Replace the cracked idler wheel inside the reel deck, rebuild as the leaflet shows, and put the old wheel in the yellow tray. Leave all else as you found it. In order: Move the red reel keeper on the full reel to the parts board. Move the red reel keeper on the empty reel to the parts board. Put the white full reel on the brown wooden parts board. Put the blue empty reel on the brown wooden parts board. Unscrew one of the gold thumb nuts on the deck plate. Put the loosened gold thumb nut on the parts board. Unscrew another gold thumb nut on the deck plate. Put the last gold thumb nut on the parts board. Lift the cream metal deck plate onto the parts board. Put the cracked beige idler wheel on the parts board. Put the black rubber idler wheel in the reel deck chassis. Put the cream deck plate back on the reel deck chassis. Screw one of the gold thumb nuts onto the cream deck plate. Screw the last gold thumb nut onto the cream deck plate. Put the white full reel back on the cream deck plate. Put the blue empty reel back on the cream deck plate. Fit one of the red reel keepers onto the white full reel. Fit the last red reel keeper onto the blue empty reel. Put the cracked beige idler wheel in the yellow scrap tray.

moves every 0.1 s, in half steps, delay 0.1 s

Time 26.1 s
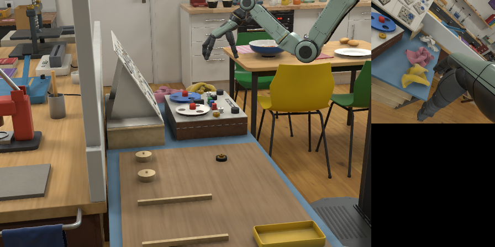C520 R539622811500600500400500492115t519487648i527625649m505626650r484626645e632612787

hold
B500500501
B500500505
B500500511
B500500517
B500500521
R499500498 B500500526
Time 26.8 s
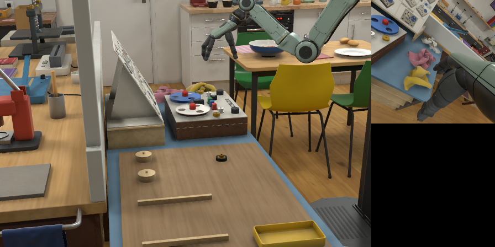C520 R538622806500600500401500489115t519487648i527625649m505626650r484626645e632612785

B500500531
B500500536
R500500497 B500500540
B500500544
B500500548
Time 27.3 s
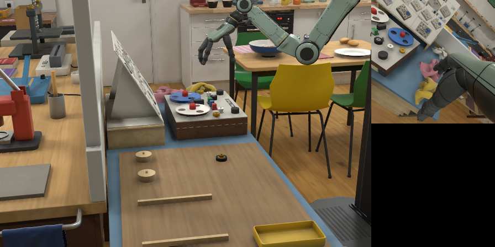C520 R534622783500600500403500475115t519487648i527625649m505626650r484626645e630612774

B500500552
B500500555
B500500558
B500500561
B500500563
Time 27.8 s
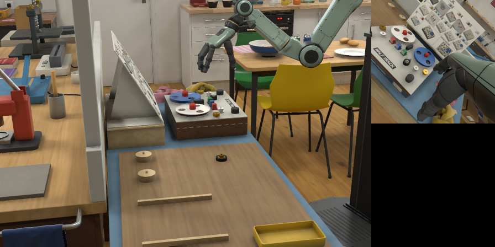C520 R534622748500600500411500455115t519487648i527625649m505626650r484626645e630612760

B500500565
R502498499 B500500566
B500500568
B500500569
B500500569
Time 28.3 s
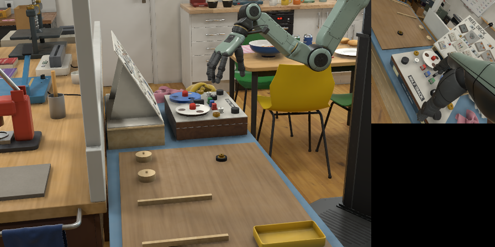C520 R544622707500600500425500434115t519487648i527625649m505626650r484626645e634612743

R500500500 B500500568
B500500568
R500500500 B500500567
B500500566
B500500565
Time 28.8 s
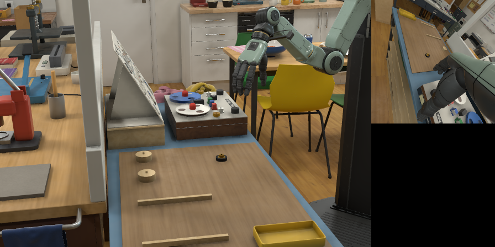C520 R565622670500600500445500416115t519487648i527625649m505626650r484626645e642612728

B500500563
B500500560
B500500558
B500500554
B500500551
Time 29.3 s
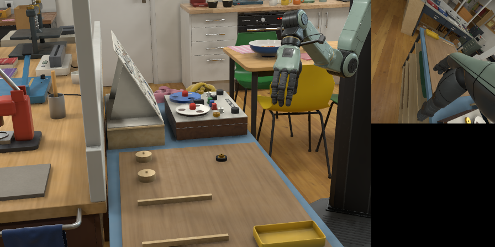C520 R591622642500600500467500406115t519487648i527625649m505626650r484626645e653612717

B500500547
R498500501 B500500543
B500500539
B500500535
B500500530
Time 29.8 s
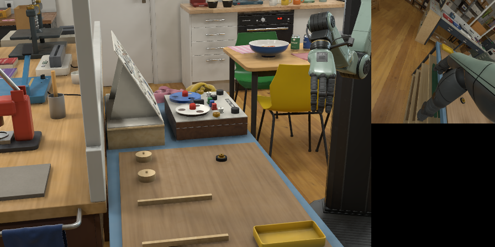C520 R614622626500600500483500401115t519487648i527625649m505626650r484626645e661612710

B500500525
B500500520
R498500501 B500500515
B500500510
R498500501
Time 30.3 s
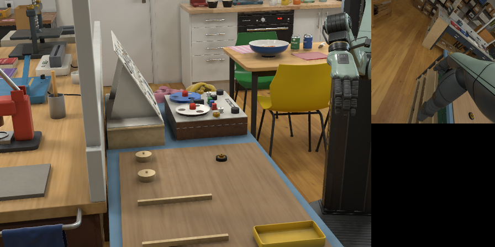C520 R626622620500600500491500400115t519487648i527625649m505626650r484626645e665612708

B502500500
B508500496
B515500493
R499502496 B522500490
B529500486
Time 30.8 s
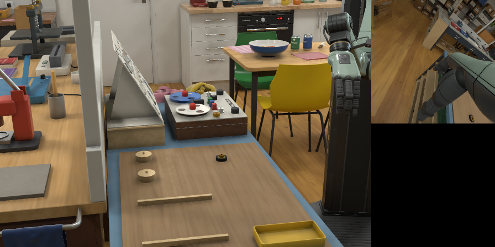C520 R624622617500600500490500400115t519487648i527625649m505626650r484626645e664612703

B535499483
B541499481
B546499481
B550499478
B554499476
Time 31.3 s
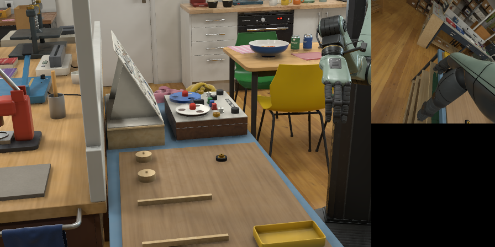C520 R612622602500600500484500401115t519487648i527625649m505626650r484626645e658612687

R497500500 B558499475
B560498473
B562498471
B562498473
B562498474
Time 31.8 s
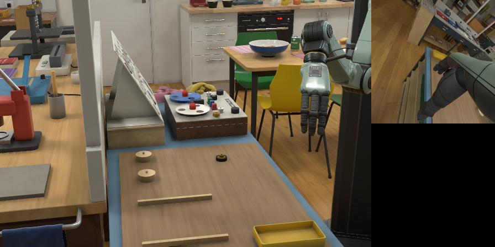C520 R589622577500600500473500404115t519487648i527625649m505626650r484626645e643612653

B561499474
B560499475
B557498473
B553499475
B549499480
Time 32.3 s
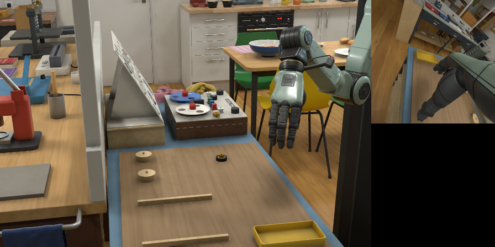C520 R565622556500600500463500407115t519487648i527625649m505626650r484626645e627612627

B544499480
B540499482
R503498500 B534499486
B527499488
B520500492
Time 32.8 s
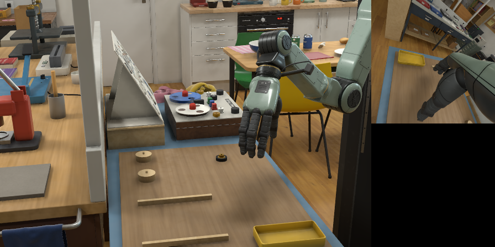C520 R548622543500600500457500410115t519487648i527625649m505626650r484626645e616612611

R502498503 B513500496
B506500497
hold
hold
B500500500
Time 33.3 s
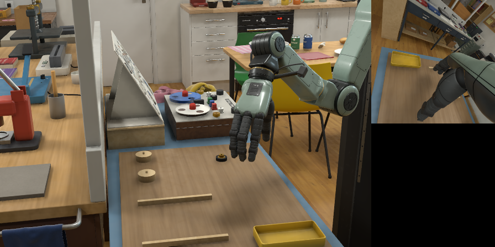C520 R545622540500600500456500410115t519487648i527625649m505626650r484626645e614612608

Ri501500500r500496501
Ri502500500m501500500r499473498
Ri503500500m502500500r501433476
Rm503500500r503431446
Rr503459441
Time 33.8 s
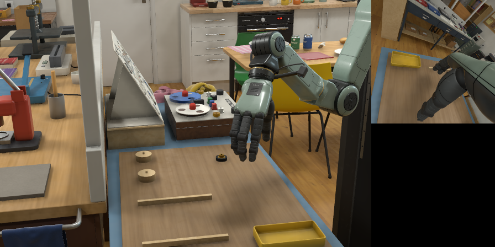C520 R545622540500600500456500410115t519487648i530625649m507626650r484572632e614612608

Rr502490461
Rr500501487
Rr500500496
R499500508500502500500t500502501i500495501m500498500
R493498530500508500500t500506501i500492501m500494500
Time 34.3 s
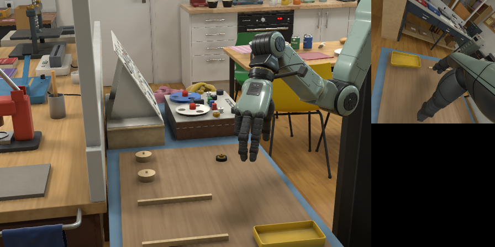C520 R545622540500600500456500410115t519487647i530625649m508626650r486549581e614612608

R486496558500512500500t500509501i500490500m500491500
R480496583500518500500t500511501i500490500m500490500
R478496597500522500500t500509501i500490500m500490500
R476494601500524500500t500506500i500490500m500489500
R476494601502524499500t500503498i500490500m500489500
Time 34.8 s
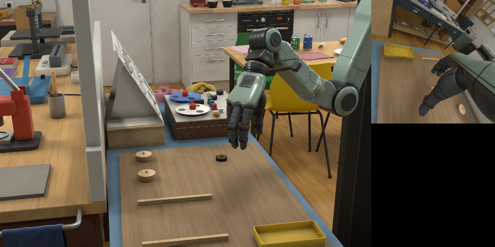C520 R541621558500600499444499417093t520499650i530610650m508613650r486549580e616615615

R478496600502522499500t500502498i500490500m500489500
R476496601503524500500t500506500i500489500m500489500
R475494602503526500500t500509500i500489500m500489500
R476494601502526499500t500510500i500490500m500489500
R476496601502526499500t500511500i500495500m500495500
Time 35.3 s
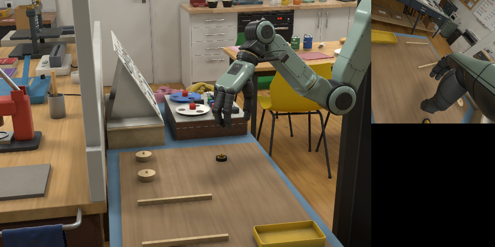C520 R533619589500600499424499434063t520510649i530591650m508593650r486549580e617617627

R476496601503526500500t500511500i500497500m500495500
R476496601503526500500t500511500m500496500
R476498601502524499500t500501500i500497500m500498500r500500499
R475498602502524499500t501514497i500491498m500491497r500500497
R475498602503526500500t500501500i501500500m500499500r500500499
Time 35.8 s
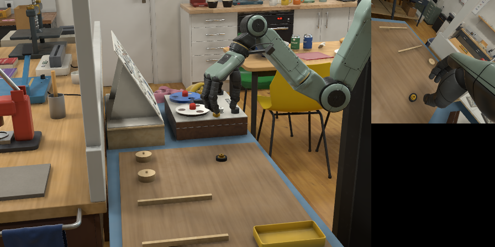C520 R526618617501600499411500454044t520522649i530585650m508586650r486549580e616617635

R475498599501526502500t500502500i500501500m500499500r500500501
R475498599501524502500t499498501i500505501m500504502
R476500601503524500500
R476500601503524500500m500502500
R475500599501524502500
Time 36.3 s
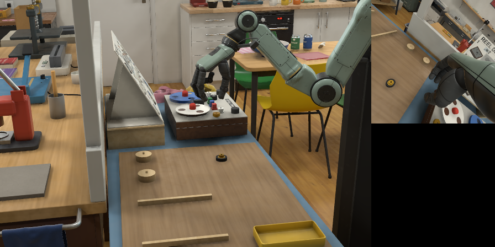C520 R519618645500600499403500477040t520526649i530585650m508585650r486549580e612615644

R476500601500522500500
R478500600502522499500
R476498601503522500500
R477498598503520500500
R478500590501518502500
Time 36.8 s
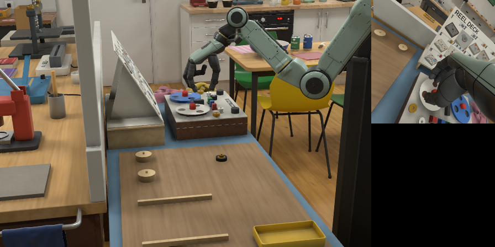C520 R513618673501600499400501498040t519527649i530586650m508586650r486549580e606610654

R482500572501516502500
R489498551503512500500
R495498524
hold
hold
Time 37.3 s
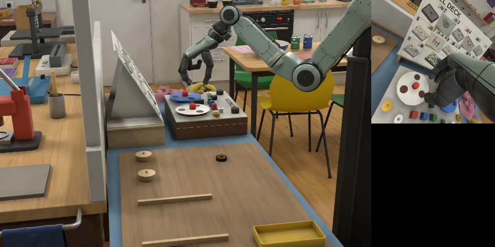C520 R509618688501600500400501509040t519527649i530586650m508586650r486549580e604607659

hold
hold
R499500498
hold
hold
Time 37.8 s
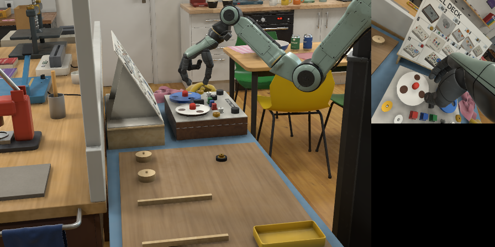C520 R509618688500600500400500508040t519527649i530586650m508586650r486549580e604608658

R493518490t500501500i500499500
R485536481498498501500
R481548475t501509498i500495499m500496499r500500498
R481552475500498500500t500501500i500499500m500499500r501500500
R487552483t500503500i500498500m500499500
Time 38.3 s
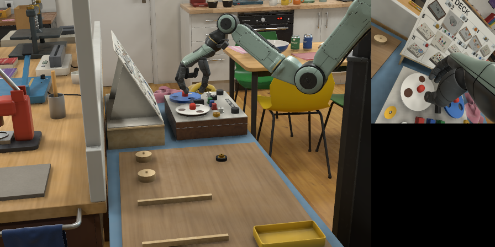C520 R505628683501600500400501507032t520532648i530582650m508584649r487549579e605609655

R495548494t500510498i500494499m500495499r500500497
R499542498t500500501i500498500m500498500r499500500
R502536499t500501501i500496500m500496501
R502522499t499501501i500495501m500494501r500500502
R500510500t500508500i500491500m500491500
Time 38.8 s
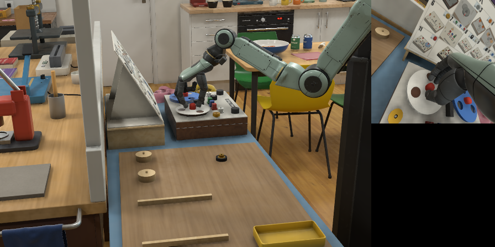C520 R504638682500600500400500507025t520534649i531577650m508579650r486549579e609611653

Rt500501500i500495500m500495500
Rt500499500i500495500m500495500
Rt501508498i500497499m500498499
Rt502522494i499492497m499492496r500500497
Rt503533488i498487495m499488494r500500496
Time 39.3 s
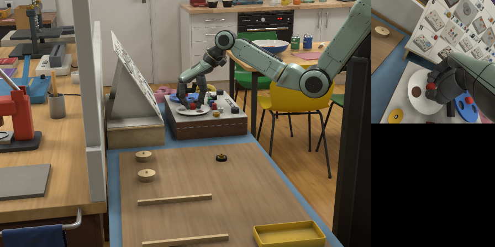C520 R504639682500600500400500507015t520537649i531571650m508572649r487549579e609611653

R500494500t504533487i497486495m499488494
R497490500t504532487i497485494m500487494r500500497
R497484500r500500497
R497480500r500500497
R499482498t503531488r500501497
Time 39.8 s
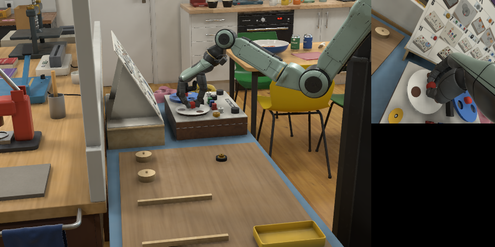C520 R505637682500600500400500507012t520540648i531571650m508571649r487549573e608611653

R499482496r500501497
R501474479
R505464454500498500500i497484494r500501497
R510474427
R512492407
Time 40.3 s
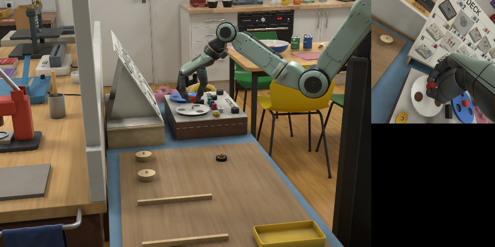C520 R505630672500600500400500506012t519540648i532570650m508572649r487550569e608612650

R514504399500498500500r500501499
R512506400
R512512400499498498500
R512520403499498498500
R511530406
